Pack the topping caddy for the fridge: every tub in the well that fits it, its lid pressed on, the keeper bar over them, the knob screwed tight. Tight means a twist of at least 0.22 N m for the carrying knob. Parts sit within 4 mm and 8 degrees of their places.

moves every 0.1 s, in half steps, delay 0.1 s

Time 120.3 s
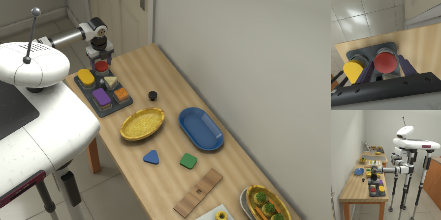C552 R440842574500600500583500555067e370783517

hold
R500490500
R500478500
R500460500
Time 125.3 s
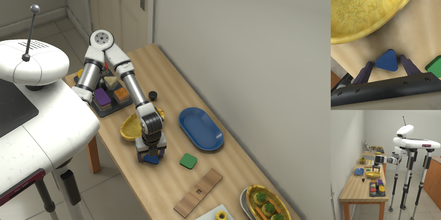C552 R498852462500600500596500527077e449770535

R500504500
R500504500
R500500500
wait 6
R500498500500500500467
hold
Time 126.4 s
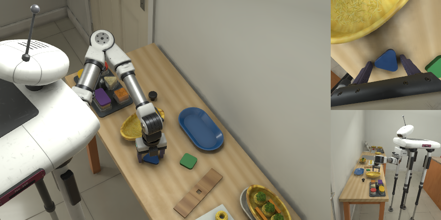C552 R498853462500600500596500527077e449770535

hold
hold
hold
hold
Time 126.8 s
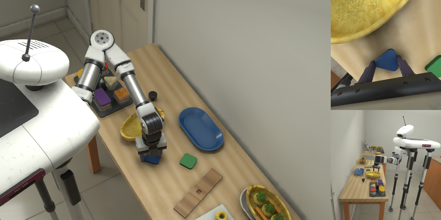C552 R498852462500600500596500527058e449770535

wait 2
R500490500
R498476501
R498460501
R499444498
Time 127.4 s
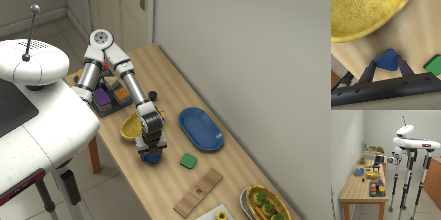C552 R498850462500600500596500527058e448768535

R497424504501498502500
R496412513501492502500
R491430540500480500500
R490458568500470500500
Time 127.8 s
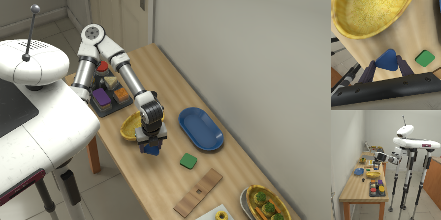C552 R497834463500600500596500529058e442761533

R489480584500466500500
R488492587500464500500
R487498585500462500500
R487502585501464502500
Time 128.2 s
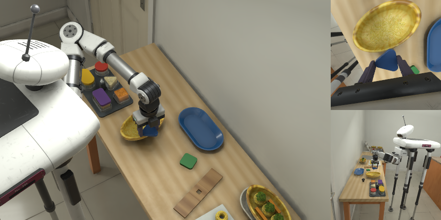C552 R494828480500600500586500552058e422761534

R486502583501464502500
R483500582502464499500
R475498584502464499500
R469500585500464500500
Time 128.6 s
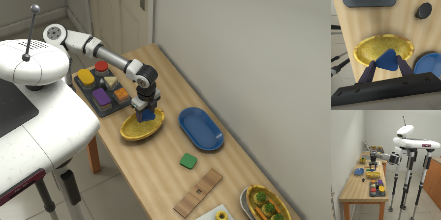C552 R491828498500600500568500573058e407762532

R462502584500462500500
R456502587501464502500
R452500587501464502500
R446498583502464499500
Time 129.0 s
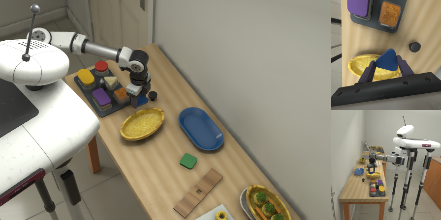C552 R483828517500600499545501589058e393764527

R439498578502466499500
R436500573501470502500
R431502568501470502500
R428504566500470500500
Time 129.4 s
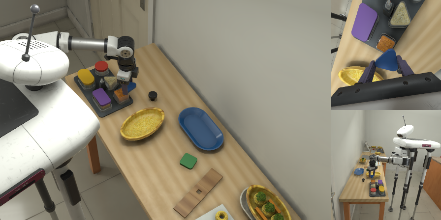C552 R470828534500600500521500598058e381765520

R426504566500470500500
R432510566500472500500
R453528548501480502500
R475544526501490502500
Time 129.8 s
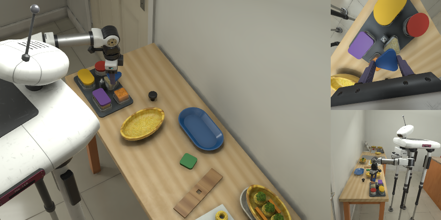C552 R454830549501600499498501600058e371767514

R492542511
R500528504
R503516501502500499500
R502508499
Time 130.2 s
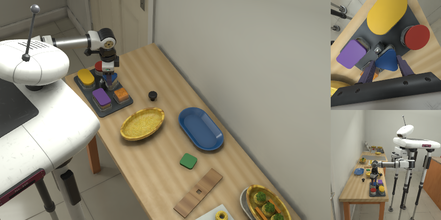C552 R451838552500600499494501600058e370770514

R502504499
R500504500
hold
hold
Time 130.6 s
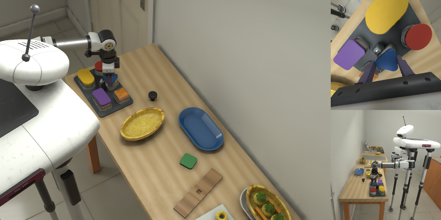C552 R451839552500600500494500600058e370771514

R500500500
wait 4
R500502500
hold
R501502502
R501502502
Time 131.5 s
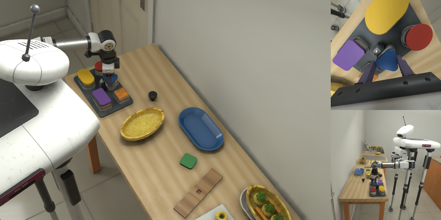C552 R451840553500600500494500600058e370771514

R501504502
hold
R500502500
R500504500
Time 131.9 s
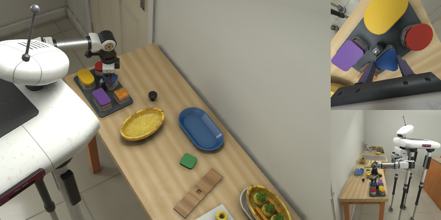C552 R451840553500600500494500600058e370771514

hold
R500502500
R500502500
hold
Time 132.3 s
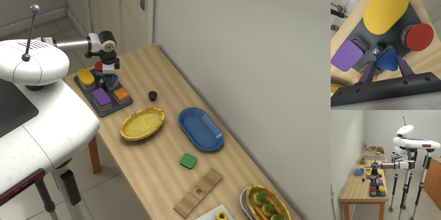C552 R451841553500600500494500600058e370772514

R500502500
hold
R500502500
R500502500
R500504500
hold
R500500500
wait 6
R498506501
R498512501
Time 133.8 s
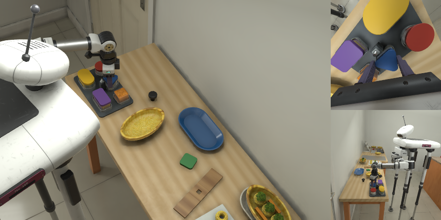C552 R451841553500600500494500600058e370772514

R500516500
R500518500
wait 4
R498520501
hold
hold
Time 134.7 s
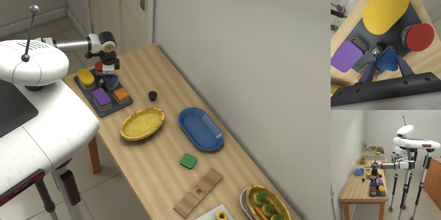C552 R451841553500600501494499600058e370772515

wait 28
R501502502
R498504501498500501514
R498504501500500500509
hold
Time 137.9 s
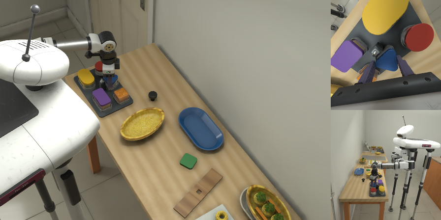C552 R451841553500600500494500600058e370772514

hold
hold
R500502500
hold
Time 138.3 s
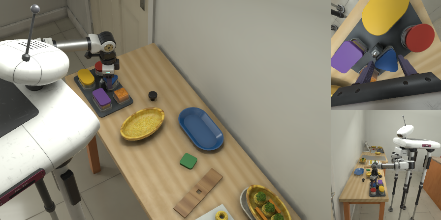C552 R451842553500600500494500600067e370772514

hold
R502490499
R502476499
R499458498
R502446495498502501500
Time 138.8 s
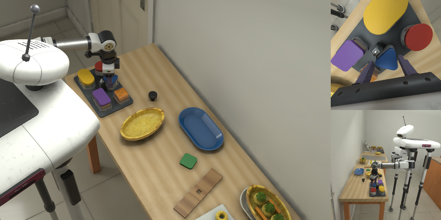C552 R451839553500600500494500600067e370771514

R522450473498506501500
R544464449500510500504
R559480430500514500500
R567494419500514500500
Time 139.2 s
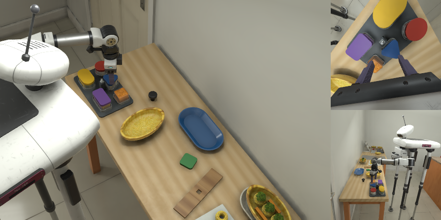C552 R456829547500600500498500600067e372765514

R570500417500514500500
R572502421500514500500
R572502426500514500500
R573502427499514498500
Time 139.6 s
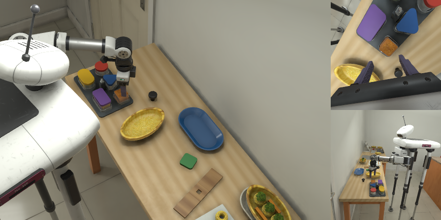C552 R471828530500600501509499600071e382762520

R570502426497514499500e573498537
R568500426498514501500e578524544
R565498425500514500500
R566498426499514498504e589504529
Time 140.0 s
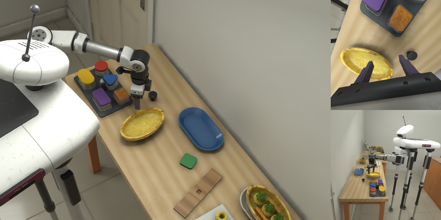C552 R487828513499600500520500598071e398762529

R568502426499514498500
R571508424500514500500
R568508426500514500500
R561506425499514498503
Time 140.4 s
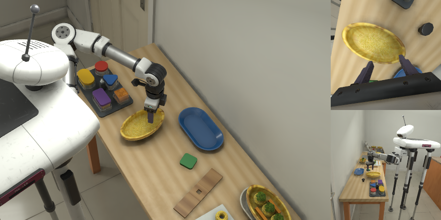C552 R502829497500600500530500595071e420762534

R561504425499514498500
R566502426500514500500
R569500427500514500500
R569498427499512498500
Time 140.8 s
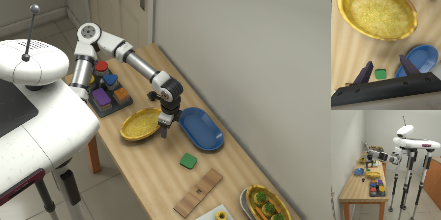C552 R516830481499600500540500592074e443760533

R567506428499512498504
R563522430500514500500
R552550443500512500500
R538574461499508498497
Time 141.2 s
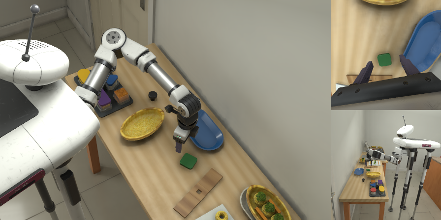C552 R530832465499600500549500587078e466761526

R521576483
R507564496
R503546501
R500528500
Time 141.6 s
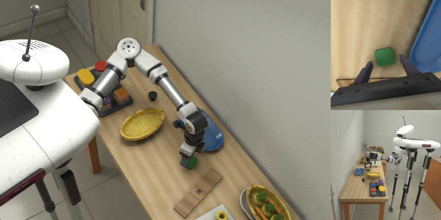C552 R536847460500600500552500585075e475768524

R500512500
R500504500
hold
hold
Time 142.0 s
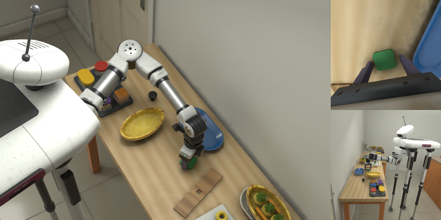C552 R536851459500600500552500585075e476770524

hold
R498502501
R497502499
R497504499
R497504499
R497504499
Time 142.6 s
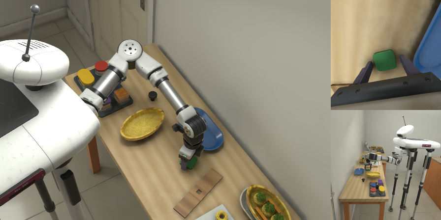C552 R535851459500600500552500586075e476771524

R497502499
R497502499
R499502498
R499502498
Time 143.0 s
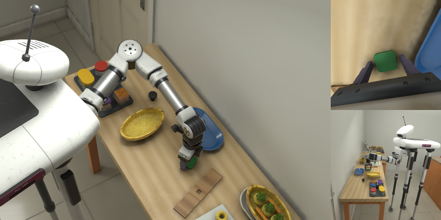C552 R535852459500600500552500585075e476771524

R500502500
R500504500
R500504500
R500504500
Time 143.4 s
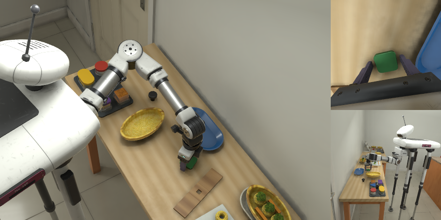C552 R535853459500600500552500585075e476771524

R500500500
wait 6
R499500498500500500467
hold
hold
hold
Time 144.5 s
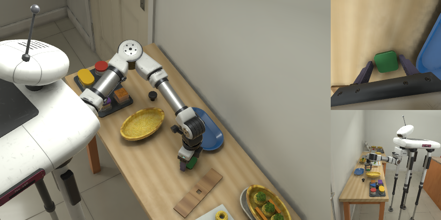C552 R535853459500600500552500585066e476771524

hold
hold
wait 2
R502490499
R502476499
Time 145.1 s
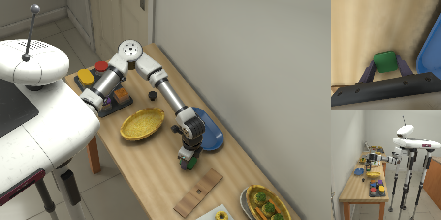C552 R535853459500600500552500585056e476771524

R501458502
R499442503
R496426506
R490418512500502500500
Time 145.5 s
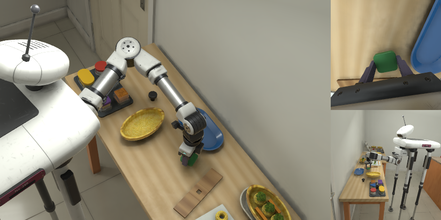C552 R535844459500600500552500585056e474767524

R474432529500506500500
R457454548501508502500e438504532
R447476563499510503500e426534544
R440494568499512503500
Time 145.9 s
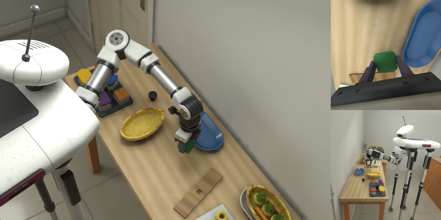C552 R529829465501600500555499583056e464762527

R438500572500512500500
R438500572500510500500
R435500571501510502500
R437500570501512502500
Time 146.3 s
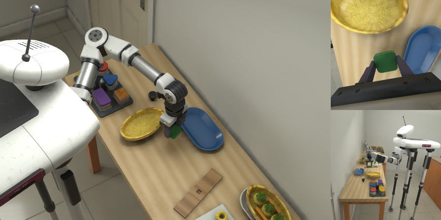C552 R516828481501600499562500578056e443767535

R437494570500512500500
R438490572500512500500
R435494571501510502500e399502491
R433500567501510502500
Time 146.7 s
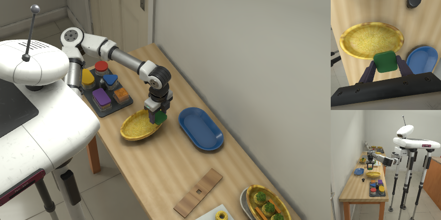C552 R502827496501600499569500572056e421770537

R434504565501512502500
R435504566500512500500
R434504565500510500500
R433504563501510502500
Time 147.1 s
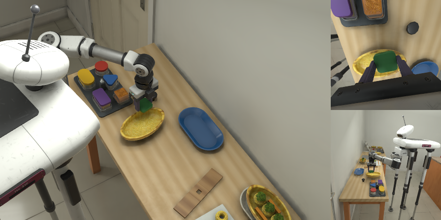C552 R487828511500600499575500566056e399773532

R433504567501512502500
R435502571500512500500
R439504569500510500500
R446512561503510501500
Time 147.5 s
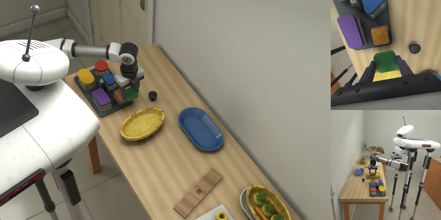C552 R473828525500600499580500559056e383778525

R463530541503508501500
R480542522
R491538509
R497526504500500500500
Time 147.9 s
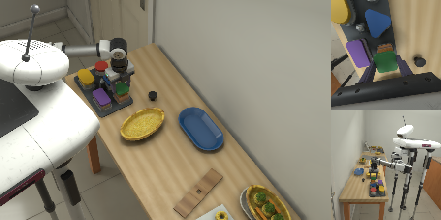C552 R464834535500600500583500555056e375783521

R501516502
R501508502
R500504500
R500504500
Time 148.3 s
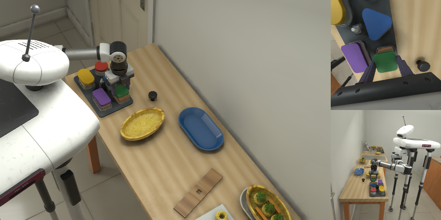C552 R464838536500600500584500555056e375785521

R500504500
R501504502
hold
R500502500
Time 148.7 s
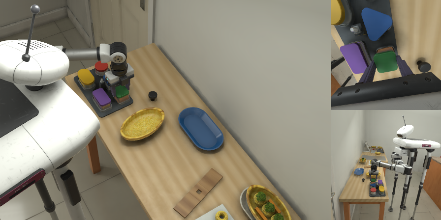C552 R464839536500600500583500555056e375786521

hold
hold
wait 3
R501500502
R501502502
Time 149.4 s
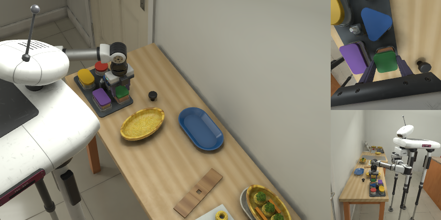C552 R464839536500600500583500555056e375786521

R503504501
hold
R502502499
R502504499
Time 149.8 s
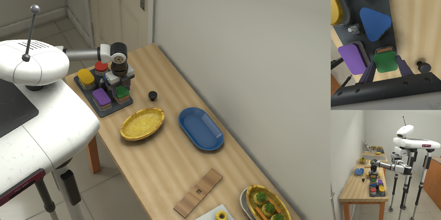C552 R464840536500600500583500555056e375786521

R500504500
R499504498
hold
R500502500
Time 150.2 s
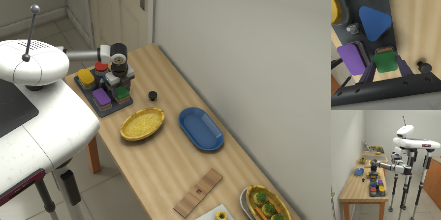C552 R464841536500600500584500555056e375786521

hold
R498504501
R498504501
hold
R500502500
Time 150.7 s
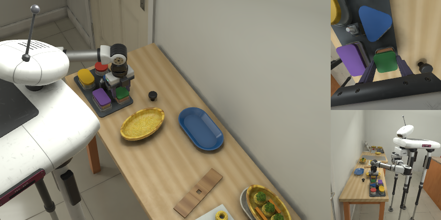C552 R464841536500600500583500555056e375787521

R500504500
R500506500
R500500500
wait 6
R500506500
R500510500
R500516500
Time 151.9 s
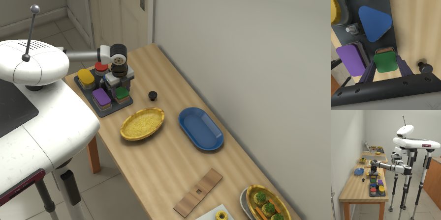C552 R464841536500600500583500555056e375787521

hold
hold
R500518500
hold
hold
R500516500
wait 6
R500504500
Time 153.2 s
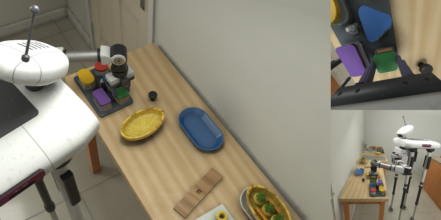C552 R464842536500600500583500555056e375787521

R500506500498500501514
R500506500500500500508
R499506498500500500500
hold
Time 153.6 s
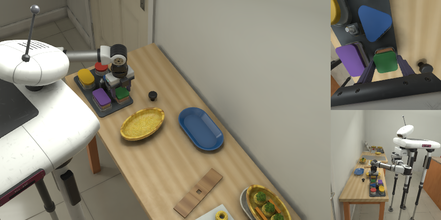C552 R464842536500600500584500555068e375787521

R500500500
hold
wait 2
R500490500
R500476500
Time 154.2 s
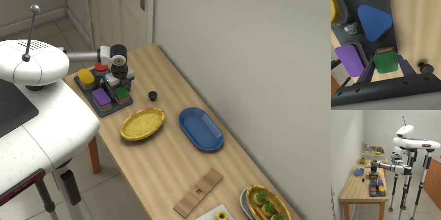C552 R464842536500600500584500555064e375787521

R499458498
R503446492500504500504
R520446468500512500500
R538456443500520500500
